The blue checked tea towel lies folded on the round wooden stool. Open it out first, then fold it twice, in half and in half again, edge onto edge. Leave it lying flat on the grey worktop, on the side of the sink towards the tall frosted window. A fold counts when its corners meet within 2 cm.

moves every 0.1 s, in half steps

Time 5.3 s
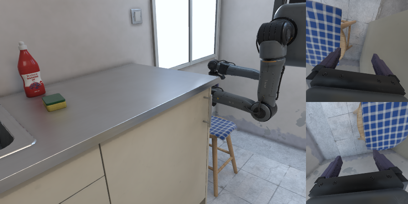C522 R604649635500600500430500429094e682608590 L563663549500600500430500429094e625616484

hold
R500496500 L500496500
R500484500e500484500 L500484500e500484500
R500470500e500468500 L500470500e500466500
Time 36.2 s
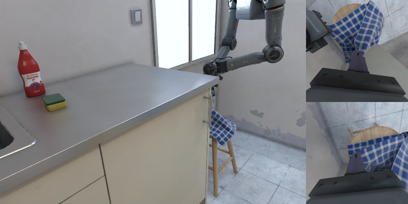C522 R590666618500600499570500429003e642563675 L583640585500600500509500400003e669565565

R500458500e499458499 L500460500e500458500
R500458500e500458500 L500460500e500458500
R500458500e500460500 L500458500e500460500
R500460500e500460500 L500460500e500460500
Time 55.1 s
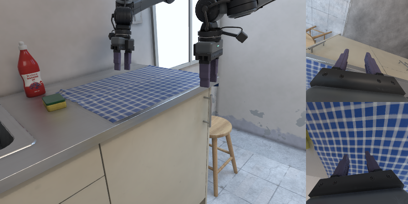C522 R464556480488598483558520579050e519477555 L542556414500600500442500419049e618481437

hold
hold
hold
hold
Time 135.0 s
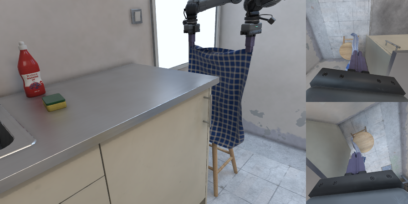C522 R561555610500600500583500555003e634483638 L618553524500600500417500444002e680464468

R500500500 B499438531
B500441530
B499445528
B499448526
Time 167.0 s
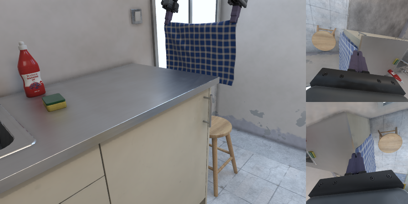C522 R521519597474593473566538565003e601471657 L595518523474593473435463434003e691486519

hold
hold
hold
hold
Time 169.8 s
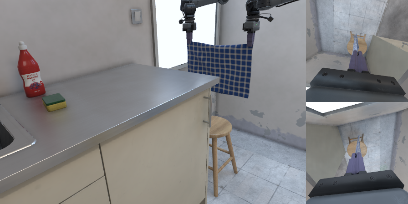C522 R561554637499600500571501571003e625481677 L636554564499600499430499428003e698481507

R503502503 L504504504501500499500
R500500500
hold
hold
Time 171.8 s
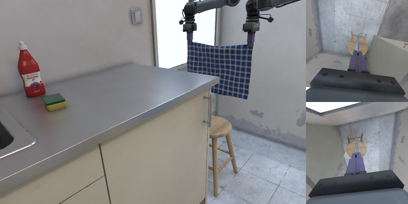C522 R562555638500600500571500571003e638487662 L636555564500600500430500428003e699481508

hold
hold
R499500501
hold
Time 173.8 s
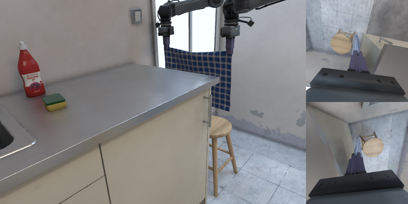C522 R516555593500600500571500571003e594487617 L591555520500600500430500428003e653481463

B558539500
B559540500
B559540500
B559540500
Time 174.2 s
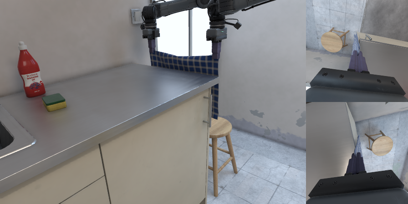C522 R493555571500600500571500571003e571487595 L568555498500600500430500428003e630481441

B559540500
B559539500
B558538500
B556537500
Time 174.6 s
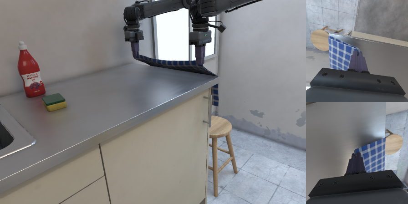C522 R471555549500600500571500571003e548487573 L545555476500600500430500428003e608481419

B553536500
B550535500
B547532500
B545530500
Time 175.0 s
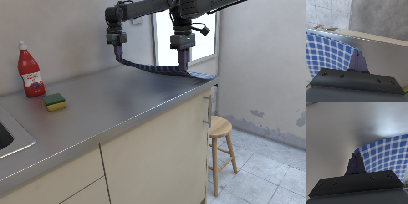C522 R453555532500600500571500571003e529487554 L528555459500600500430500428003e588481400

B541528500
B537525500
B533522500
B529519500
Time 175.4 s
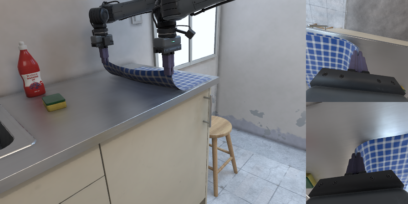C522 R437555516500600500571500571003e514487539 L511555442500600500430500428003e574481386

B525517500
B520513500
B514510500
B509506500
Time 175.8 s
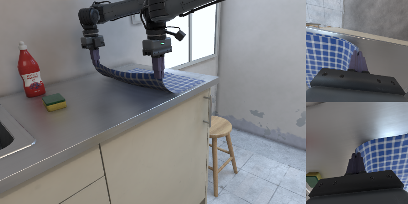C522 R428555508500600500571500571003e506487532 L503555435500600500430500428003e566481378

B504503500
hold
hold
hold
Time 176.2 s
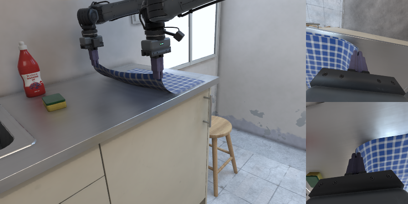C522 R428555507500600500571500571003e506487531 L502555434500600500430500429003e565481377

hold
L500500500
hold
R499502499 L499502499
R490514490506500494500 L489514491506500494500
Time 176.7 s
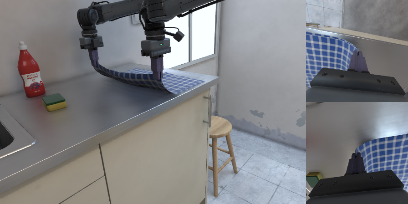C522 R428556507500600500571499571003e505487531 L502555434501600500430500429003e565481377

R480528480511500489500 L479528481511500489500
R472536474514500486500 L473536473514500486500
R472540471516500485500 L472542469516500485500
R471540467517500483500 L472544469516500485500
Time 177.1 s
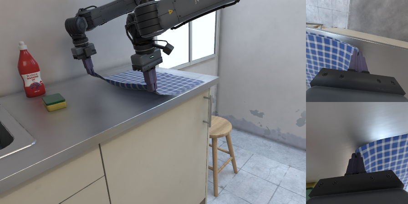C522 R422564501512599512570483570003e490483529 L496564428512599512431517430003e567484396

R471540470517500483500 L471542470516500485500
R473534473514500486500 L473534473514500486500
R480528480511500489500 L479528481511500489500
R490516490 L489516489506500492500
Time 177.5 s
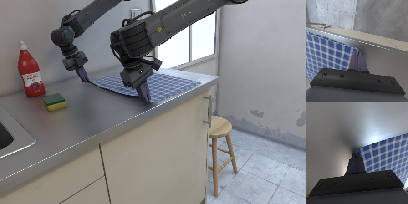C522 R417571495522595522567469567003e471473519 L491571423521595522433531432003e554487407

hold
hold
hold
hold
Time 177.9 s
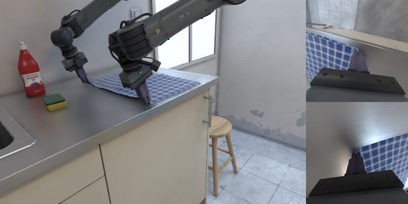C522 R417571496522595522567469567003e470473518 L491571422522595522434531432003e552488408

hold
hold
L501500501
hold
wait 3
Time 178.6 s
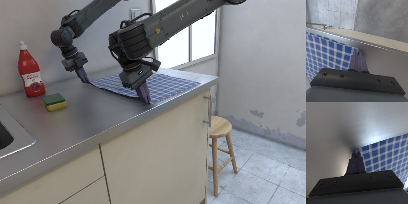C522 R417571496522595522567469567003e470473518 L491571423522595522434531432003e552488408

R500500500501500499525 L500500500500500500525
hold
R501500499500500500500
R503500500
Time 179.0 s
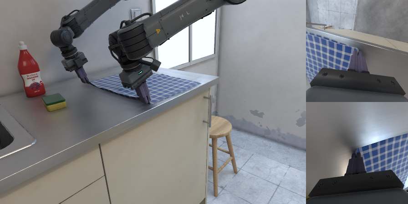C522 R417571495522595522567469567004e470472518 L491571423522595522434531432005e552488408

hold
hold
hold
hold
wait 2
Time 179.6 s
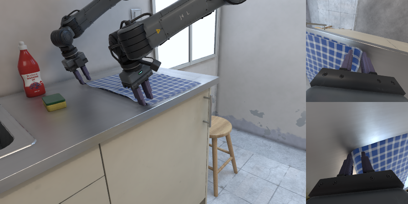C522 R417571496522595522567469567028e470473518 L491571423522595522434531432028e552488408

R489486489494500506500 L489486489496500507500
R479470479490500510513 L479470479491500511513
R482460481487500513500 L485462481487500513500
R490454490484500515540 L492454491484500515540
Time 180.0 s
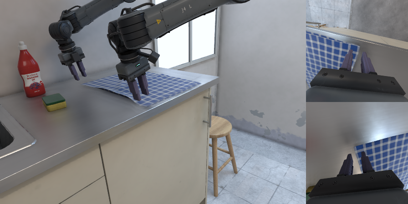C522 R413564492514598514569480569033e474475520 L488564419513598515431520430028e556487407

R503446503481500518500 L503444500480500517500
R508440509481500518539 L507440507481500518540
R508450511484500515500 L508450509484500515540
R506464506489500511500 L506464506489500511528
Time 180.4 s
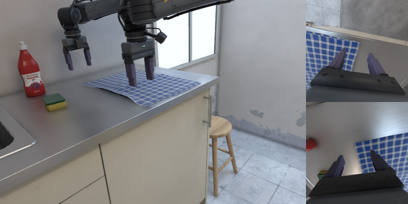C522 R415553493501600501571498571079e488483525 L489553420501600501430502428074e566485397

R501482504 L503482503
L501496501
R500500500
hold
hold
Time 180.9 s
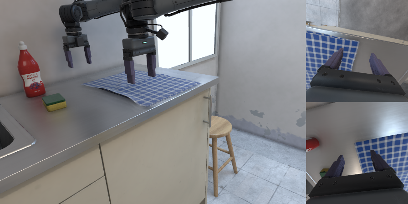C522 R415551494500600500571500571079e490483525 L489551421500600500430500429080e567484395

hold
B498502495
B496505486
B493509475
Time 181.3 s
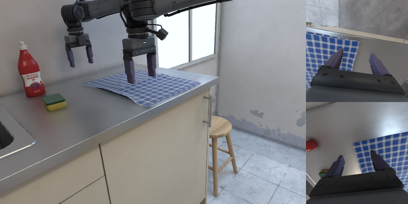C522 R417551496500600500573500569079e492483525 L489551421500600500428500431080e566484393

B490514465
B488518456
B486520448
B484523441
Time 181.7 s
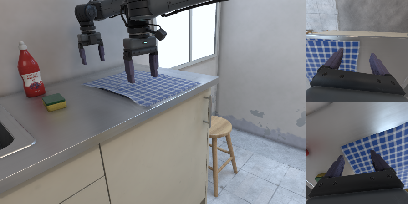C522 R429551506500600500582500558079e507483524 L490551422500600500419500442080e563484384

B483526435
B482528430
B481530426
B480531423
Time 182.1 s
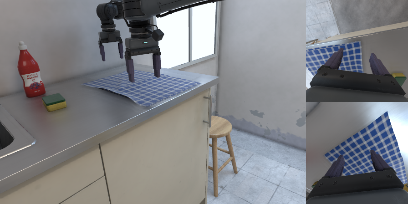C522 R451551518500600500592500538079e530483519 L492551422500600500408500461080e554484370

B480531422
B480530422
B480530424
B481529427
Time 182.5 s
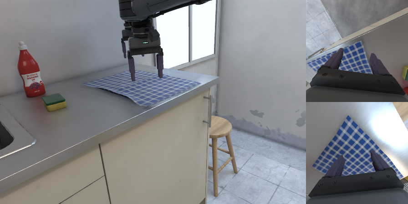C522 R477551526500600500599500515079e554483507 L494551423500600500401500484080e542484357

B482528431
B483525436
B485522443
R501500501500500500500 B487519451
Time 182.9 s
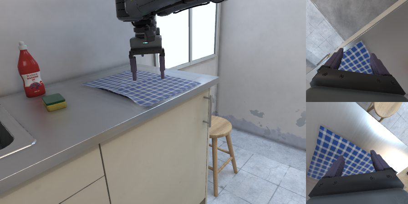C522 R498551527500600500600500496079e571483494 L495551422500600500400500503080e529484349

B489516459
B491513468
B494509477
B497504487
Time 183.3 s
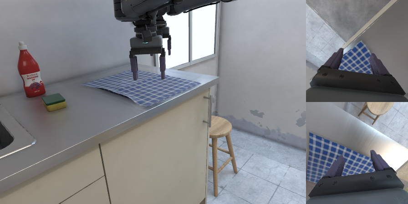C522 R508551526500600500599500487079e578484485 L495551422500600500401500512080e522484345

hold
hold
hold
hold
hold
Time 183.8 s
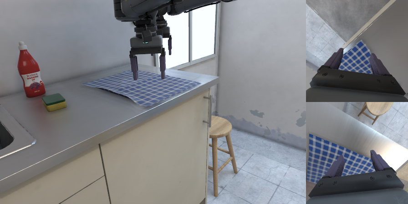C522 R508551526500600500599500487079e579483485 L495551423500600500401500512080e522484345

R499506493500508500500 L483504517500508500504
R495512486500518500504 L463510536500518500500
R492516480500526500500 L446514556500526500500
R492520474500530500500 L434516567500530500503
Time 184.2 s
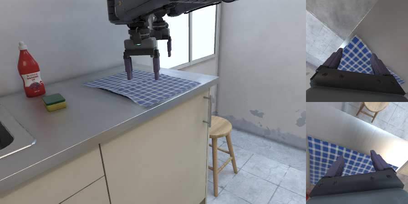C522 R507553523500600500597500475079e580484484 L488553430500600500403500524084e518487354

R490522470500534500500 L428518573500534500500
R490522470500534500500 L428518573500534500503
R489522472501534501500 L427518574501534501500
R490524470500536500500 L427518574501534501503
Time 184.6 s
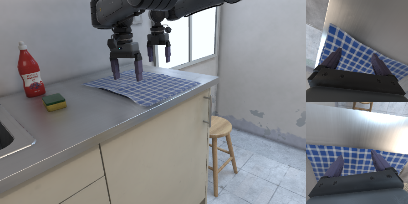C522 R505558517500600500587500451083e582485481 L472558446500600500413500549090e499487371

R490524470500534500500 L428518570500534500500
R490520473500530500503 L436516566500532500500
R495516480500524500500 L448512550501524501500
R496510487500516500500 L466508534501516501500
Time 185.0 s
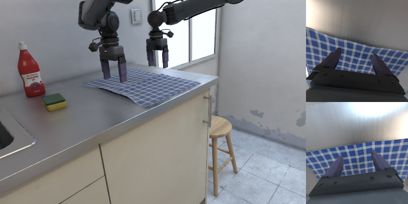C522 R503563511500600500573500432083e582486479 L458561460500600500426500567093e482481385

R499506490500508500500 L484504515
R499502496500502503496 L496500507
R500500500
R501500501500500500500
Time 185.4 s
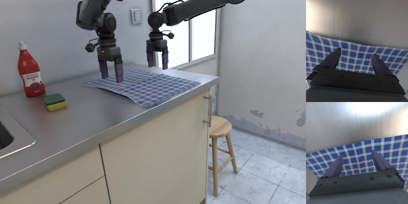C522 R503564510499600500571500429086e582486478 L456562462500600500428500570093e479480387

R500500500500500500507
R500500500
hold
hold
hold
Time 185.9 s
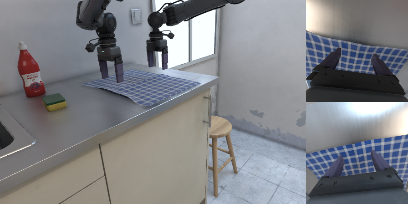C522 R503564510499600500571500429083e582486478 L456562462500600500428500570093e479480387

R501510499 L503516500
R503522500500500497500 L506532500
R504530501 L506538500500502500500
R501530501 L501536501
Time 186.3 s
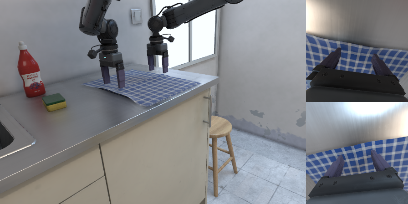C522 R504569510501600500571499429083e582485480 L457569462500600500429500570093e478479388

R501530501 L500532500
R501526499 L501526499
R501514499 L501514501
hold
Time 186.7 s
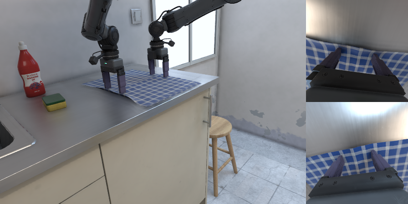C522 R504573510501600500571499429083e581485482 L457573463500600500429500570093e478479389

L500500500
hold
hold
hold
R500502500 L500502500
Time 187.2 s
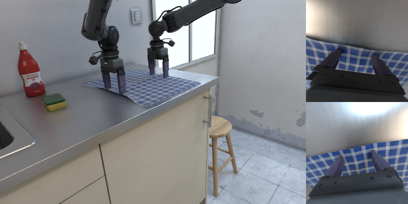C522 R504573510501600500571500429083e581485482 L457573462500600500429500570093e478479389

R500508500 L500506500
R500510500 L500510500
R499510501 L499512501
R500512500 L500512500
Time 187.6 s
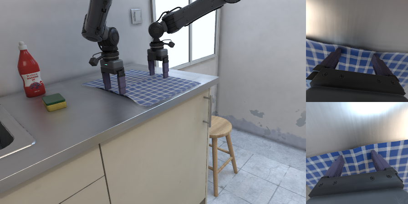C522 R503574510501600500571500429082e580484482 L457574463500600500429500570093e478478390

R501514499
hold
R506512497 L503510497
R506510497
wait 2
R504508496
hold
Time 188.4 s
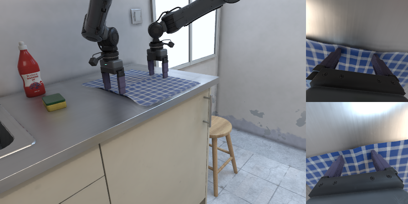C522 R503574511501600501571500429083e580484483 L457574463500600500429500570093e478478390

hold
hold
R506510497
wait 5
R504512496
hold
hold
R506512497499500501490 L504510496501500499490
R506512497499500501490 L504510496501500499490
R506512497499500499490 L504510496500500500490
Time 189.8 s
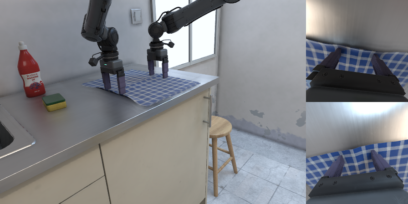C522 R503574511500600500571500429079e580484483 L457574463500600500429500570093e478478390

hold
R506512494500498500490
R506512494499498501490 L503510494500498500490
R506512494497500500490 L503510494500498500490
